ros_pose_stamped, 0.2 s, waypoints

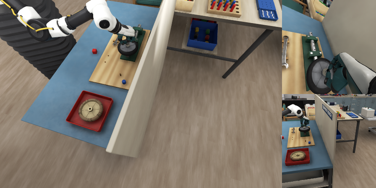R 558 -449 117, 0 0 -100, 97 25 0, 2, tips 18 35 107, 18 58 108, 7 45 64, -10 42 57, -22 41 52. Base. Camera 465 -1047 647, 12 44 -89, 96 -29 -2
pose: {position: {x: 0.5580, y: -0.4495, z: 0.1175}, orientation: {x: -0.612, y: -0.791, z: 0.002, w: 0.001}}
gripper: {position: 0.0016}
thumb: {thumb_x: 0.0179, thumb_y: 0.0347, thumb_z: 0.1065}
index: {index_x: 0.0185, index_y: 0.0581, index_z: 0.1081}
middle: {middle_x: 0.0066, middle_y: 0.0446, middle_z: 0.0643}
ring: {ring_x: -0.0098, ring_y: 0.0421, ring_z: 0.0574}
little: {little_x: -0.0216, little_y: 0.0411, little_z: 0.0521}
base: {forward: 0.0000, left: 0.0000, turn_left: 0.000}

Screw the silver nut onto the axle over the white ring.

pose: {position: {x: 0.5555, y: -0.4508, z: 0.1155}, orientation: {x: -0.766, y: -0.643, z: 0.002, w: 0.002}}
gripper: {position: 0.0000}
thumb: {thumb_x: 0.0187, thumb_y: 0.0417, thumb_z: 0.1035}
index: {index_x: 0.0203, index_y: 0.0501, index_z: 0.1041}
middle: {middle_x: 0.0066, middle_y: 0.0446, middle_z: 0.0642}
ring: {ring_x: -0.0106, ring_y: 0.0429, ring_z: 0.0566}
little: {little_x: -0.0213, little_y: 0.0411, little_z: 0.0521}
base: {forward: 0.0003, left: 0.0004, turn_left: 0.000}
